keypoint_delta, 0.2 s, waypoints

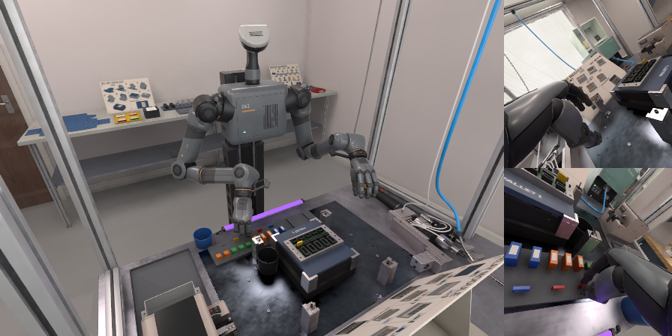R -37 662 732, 0 100 0, -10 0 -100, 0, tips 17 39 124, 24 55 125, 6 44 74, -13 41 66. L 379 528 782, -3 88 -47, 1 47 88, 55, tips 17 -11 124, 27 -82 125, 6 -83 125, -16 -84 121. Base. Camera 692, -1 47 88, 100 3 0

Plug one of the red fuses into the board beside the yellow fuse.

R500460500t502514495i499489495m500500495r500500495 L500500499500503506498501497t500500500i500499500m500500500r500500500 B500500500
